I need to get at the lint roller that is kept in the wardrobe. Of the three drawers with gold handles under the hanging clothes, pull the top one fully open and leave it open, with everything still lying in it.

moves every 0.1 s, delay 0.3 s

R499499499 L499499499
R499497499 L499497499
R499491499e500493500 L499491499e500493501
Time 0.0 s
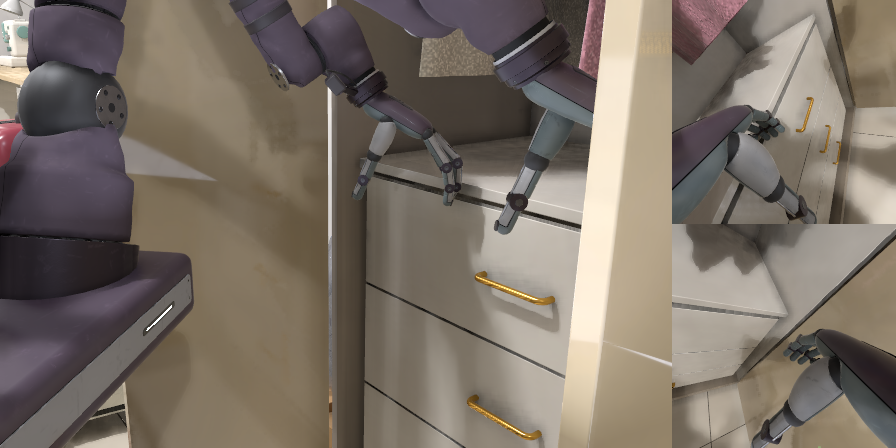C516 R556542394500600500599500483114t515476637i521609641m504609641r487610636l472611618e443456393 L525556486500600500401500517114t515524637i521391641m504391640r487390636l472389618e436437469

R499483500e500485501 L499484500e501485501
R499475500e500478500 L499476500e500477500
R499470500e499475499 L499470500e499475497
R499471499e500475499 L500470499e498475498
R499474499e500476500 L499473499e499476500
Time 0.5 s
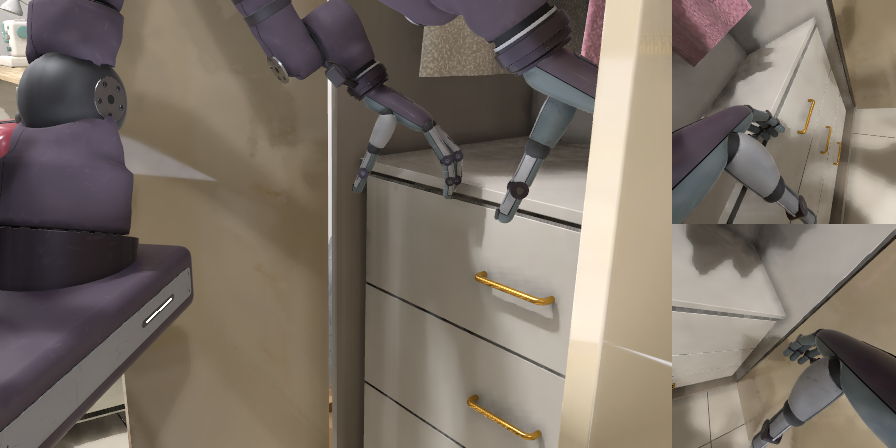C516 R556537394500600500599500483114t515476637i521609641m504609641r487610636l472611618e443451393 L525551486500600500401500517114t515524637i521391641m504391641r487390636l472389618e436433469

R499475499e500476500 L499474499e500476500
R499475499e500476500 L499474500e500476500
R499475499e500476500 L499475500e501476501
R499476499e501476501 L499476500e501476502
R499475500e501476501 L499475499e501476502
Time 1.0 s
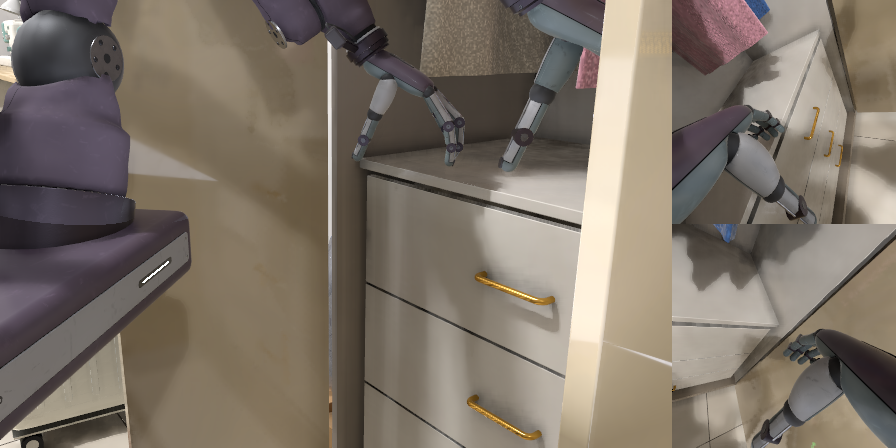C516 R556524394500600500599500483114t515476637i521609641m504609641r487610636l472611618e443439392 L525539486500600500401500517114t515524637i521391641m504391640r487390636l472389618e436421468

R499474500e500476501 L500474499e500475501
R499476499e501477501 L499476499e501476502
R499482499e502479502 L499482500e503479505
L499490499e502487505
hold
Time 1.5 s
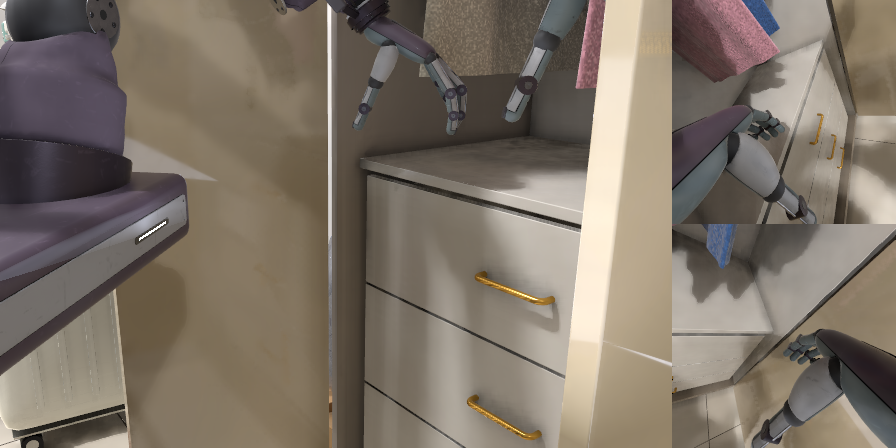C516 R556513394500600500599500483114t515476637i521609641m504609641r487610636l472611618e443428392 L525528487500600500401500517114t515524637i521391641m504391640r487390636l472389618e436410468

hold
hold
hold
hold
R500507500501498497500t500505502i500494500m500494500r500494500l501496502
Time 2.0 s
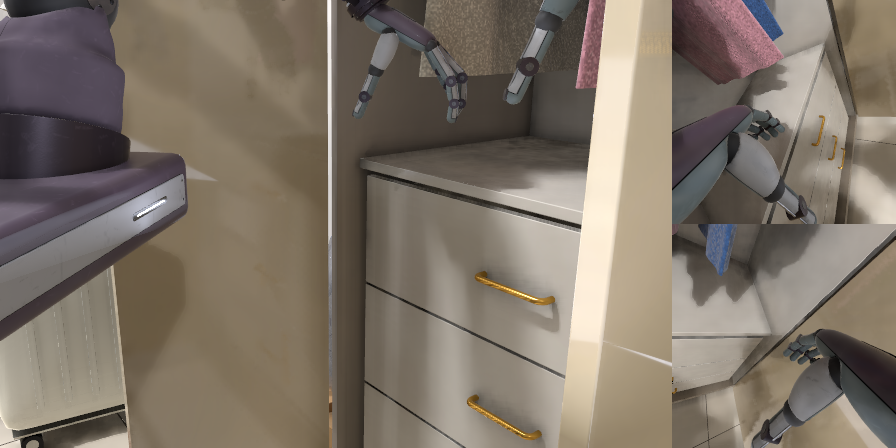C516 R556511394500600500599500483114t515476637i521609641m504609641r487610636l472611618e443425393 L525526486500600500401500517114t515524637i521391641m504391640r487390636l472389618e436407469

R501516502501495494500t500511502i500488500m500488500r500488500l501490503
R501531505502491489500t500511502i500488500m500488500r500488500l500490502
R501540508503488485500t500512500i500488500m500488500r500488500l500488500
R500546511503487483500t500512500i500488500m500488500r500488500l500490499
R499547512503486483500t500511500i500488500m500488500r500488500l500489500
R498547516503486482500t500511500i500488500m500488500r500488500l500488500
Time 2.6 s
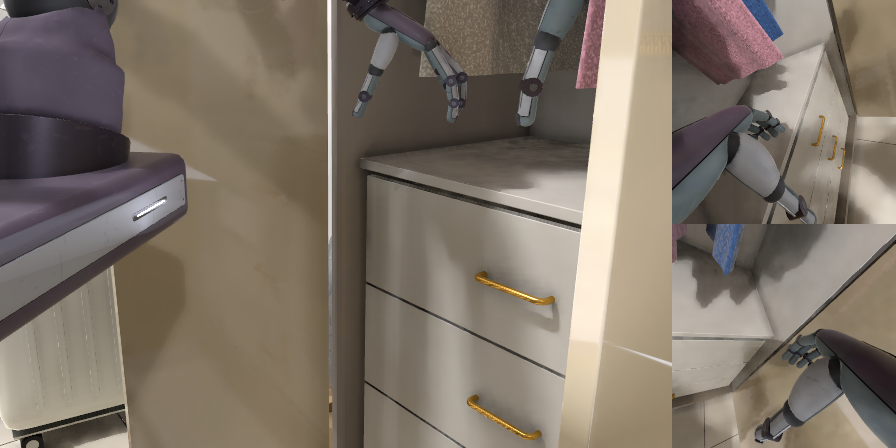C516 R557519395509600502599492490094t515487640i521596641m504597640r488597636l473600621e443427395 L525526486500600500401500517114t515524637i521391641m504391640r487390636l472389618e436407469

R497546519504486482500t500512500i500489500m500488500r500488500l500488500
R495544523503486482500t500504500i500499500m500499500r500495500l500495500
R494542525504486483500t501513499i500494499m500498499r500497500l500497500
R493540529504486483500t500499500i500497500m500497500l500498500
R492538531504486483500t500499500r500498500e512550523
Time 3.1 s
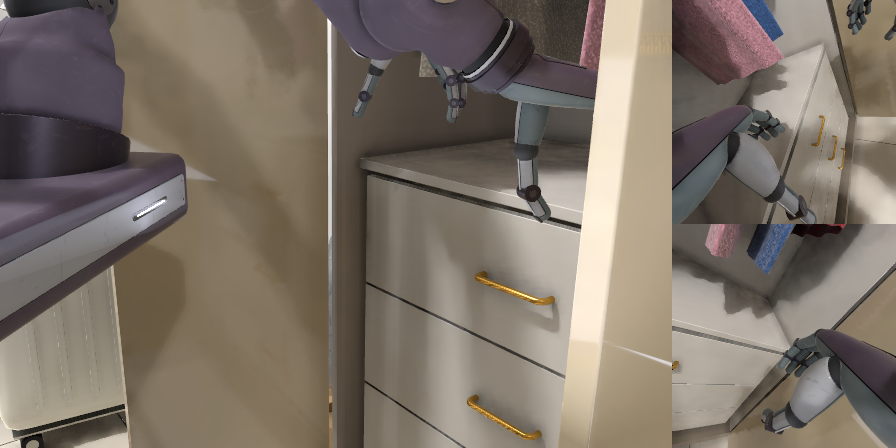C516 R558540403534593511593465511055t515507640i521577641m504577641r488577636l473580621e449439402 L525526486500600500401500517114t515524637i521391641m504391640r487390636l472389618e436407469

R492535534503486482500t500503500i500496500m500498500e508555524
R491533536503485482500t501518498i500490498m500496499e505556522
R491530538504485482500t500503500i500498500m500498500e504555518
R490529539504485483500t499493500i500505500m500501500e504556514
R491527540504486483500i500507501e502554511
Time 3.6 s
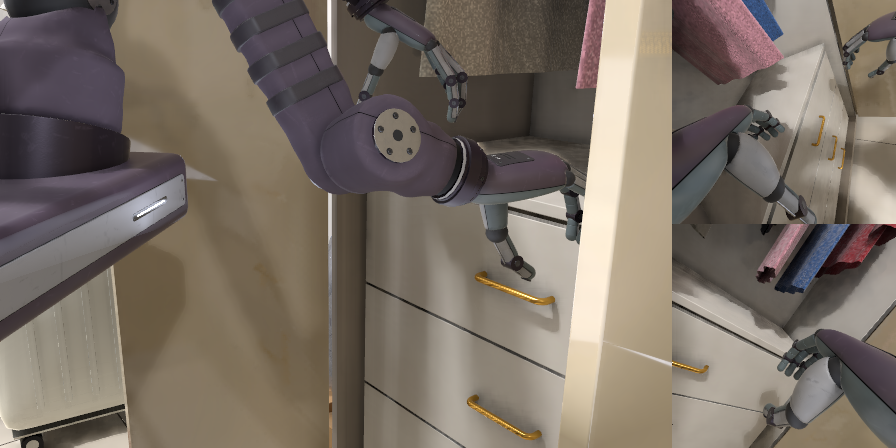C516 R556557418554581524576441528045t516513640i521572640m504574640r488575636l473578621e454461413 L525526486500600500401500517114t515524637i521391641m504391640r487390636l472389618e436407469

R491526540504486483500e501555508
R492525541503486483500e501555505
R494524541503486483500e503556500
R496524542503486483500e512550491
R499524541504486483500e520547482
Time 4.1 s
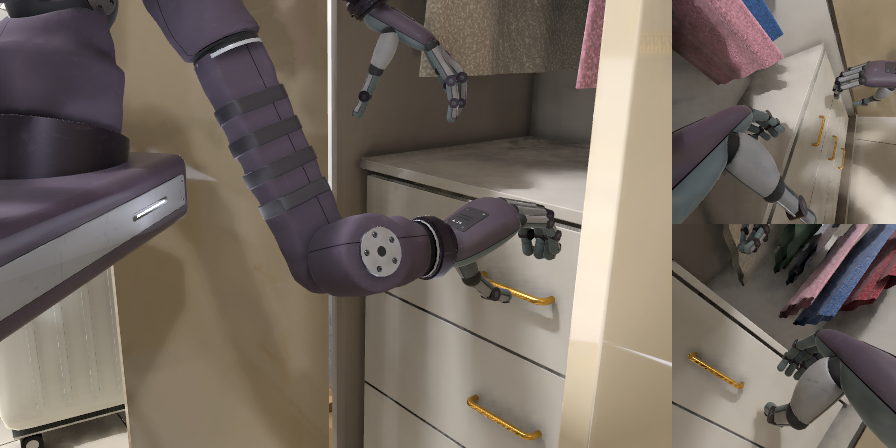C516 R553569437566563542549422539050t515510639i521574640m504575640r488575636l473578621e455485418 L525526486500600500401500517114t515524637i521391641m504391640r487390636l472389618e436407469

R503523537503488485500e527540475
R507523531503490488500e525538472
R509518522502494493500e521528475
R509513513e517519480
R506506506e510508488
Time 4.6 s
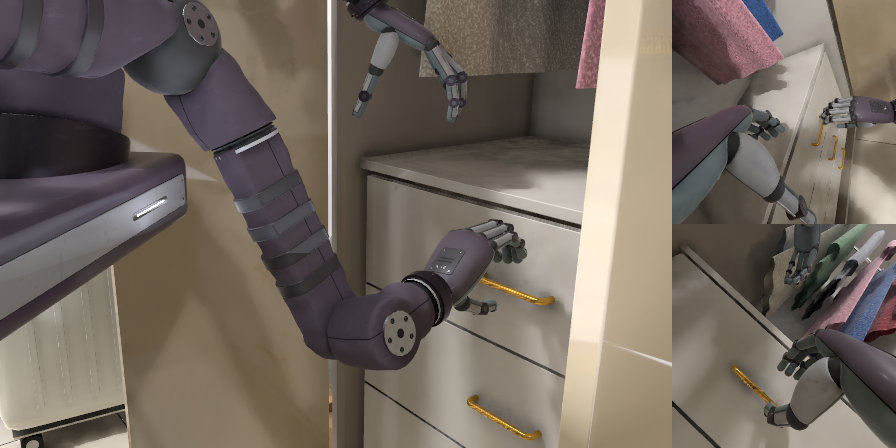C516 R553580457569543558519412543050t515510639i521574641m504575640r488575636l473578621e463506410 L525526486500600500401500517114t515524637i521391641m504391640r487390636l472389618e436407469

R503502502e505503494
hold
hold
hold
hold
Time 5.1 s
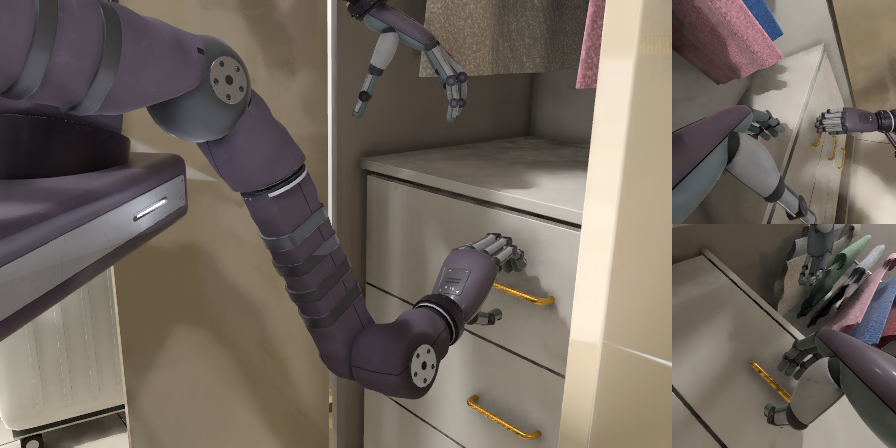C516 R556585462569540561514410542050t515510639i521574641m504575640r488575636l473578621e467511405 L525526487500600500401500517114t515524637i521391641m504391640r487390636l472389618e436407469

R499498499
R499497499
hold
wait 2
R501501501
R504504503e505506493
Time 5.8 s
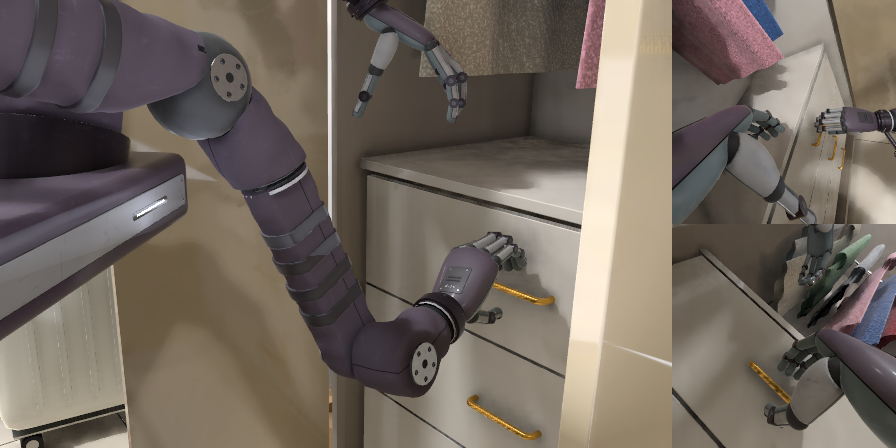C516 R556584462568540561514410542050t515510639i521574641m504575640r488575636l473578621e467510405 L525526486500600500401500517114t515524637i521391641m504391640r487390636l472389618e436407469

R506509505e509511487
R506512505e510514484
R504515503e508518484
R502516501e510517481
R501513500e511512481
R500508499e511507483
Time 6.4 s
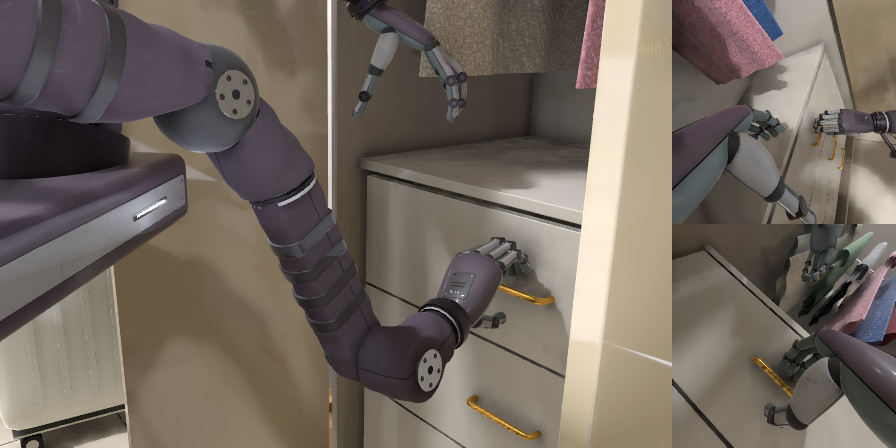C516 R558589464569540561514410542050t515510639i521574641m504575640r488575636l473578621e470515400 L525526486500600500401500517114t515524637i521391641m504391640r487390636l472389618e436407469

R498505498m500500501e507502490
R495502496
R488501492i500496500
R481500487i500494499
R472500481i500493499
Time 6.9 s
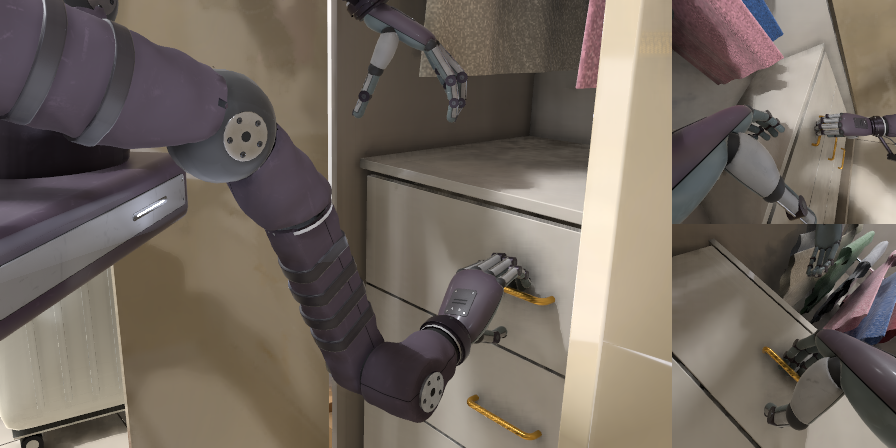C516 R559593464569539561514410542051t515510639i521578641m504574640r488575636l473578621e474518394 L525526486500600500401500517114t515524637i521391641m504391640r487390636l472389618e436407469

R464501476i500492499
R456501470i500491499
R451501465i501491498
R447501463i501490498
R446501462
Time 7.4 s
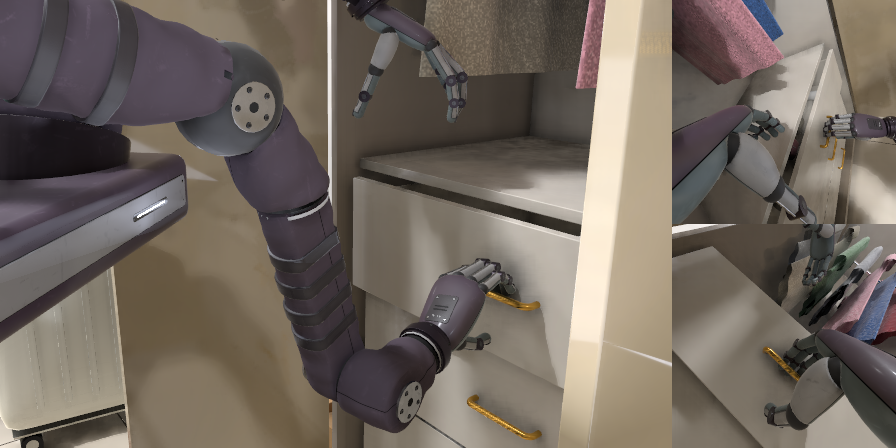C516 R547593455569540561514410542052t515510639i521578641m504574641r488575636l473578621e476510396 L525526486500600500401500517114t515524637i521391641m504391640r487390636l472389618e436407469

R446502462i500490498
R448502463
R454503467499499500500i500490498m500501500e500500500
R461503472i500489498e522500472
R466503476e540501443
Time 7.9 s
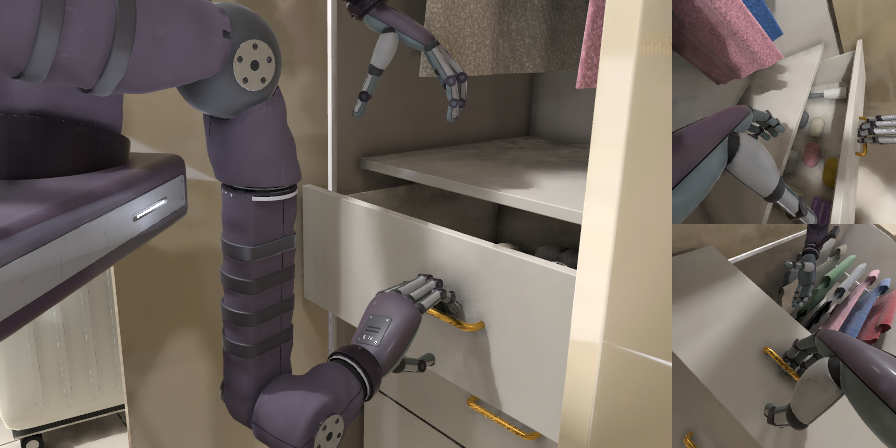C516 R526593441569539561514410542051t515510639i521577641m504574640r488575636l473578621e475504399 L525526486500600500401500517114t515524637i521391641m504391641r487390636l472389618e436407469

R463502474i500488498e546507422
R456502469m500502501e538516416
R452501466i500487498e526522421
R452501466e515524432
R458501471i500486498e507523445
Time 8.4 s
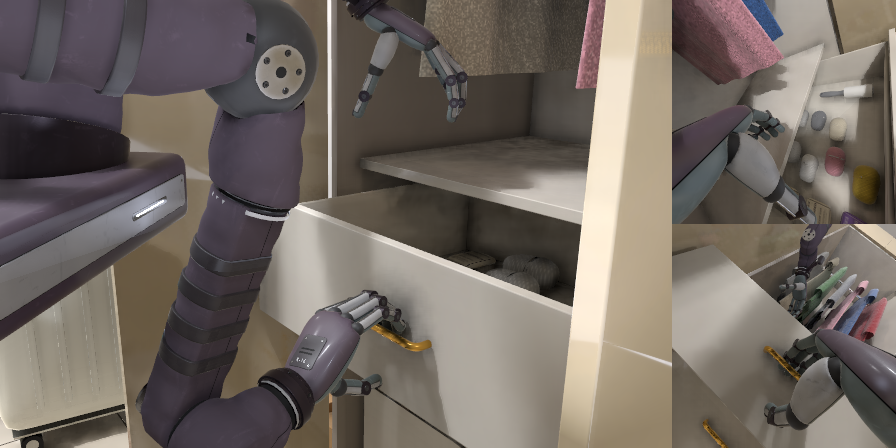C516 R509593429569540560515411542051t515510639i521577641m504574640r488575636l473578621e489506376 L525526486500600500401500517114t515524637i521391641m504391640r487390636l472389618e436407469

R464501475e502521457
R471502480i501486497m499503501e500517466
R477502483e498515470
R482502487m499504501r500501500e498511475
R485502489i500487497e497510480
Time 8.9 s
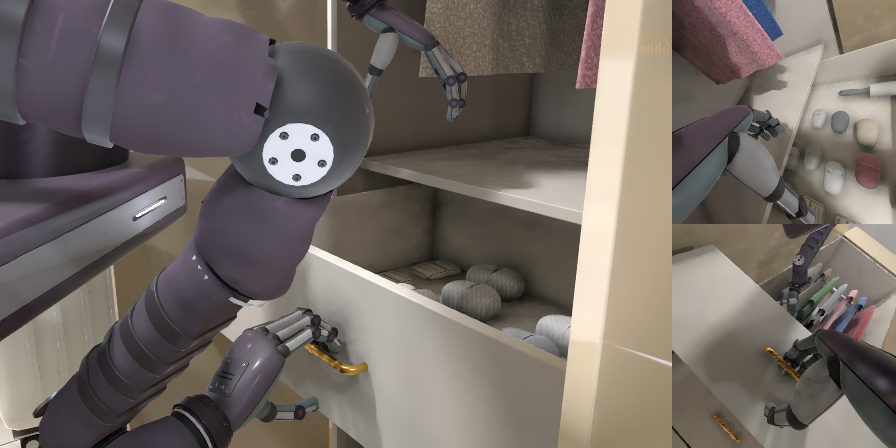C516 R491593416569540561515411542049t515510639i521575641m504573640r488575636l473578621e493515351 L525526486500600500401500517114t515524637i521391641m504391640r487390636l472389618e436407469

R489502492m499505502e498507487
Rm500503501
Ri500484496m501499500
R492502495500498499500i500482495
Rm500498499
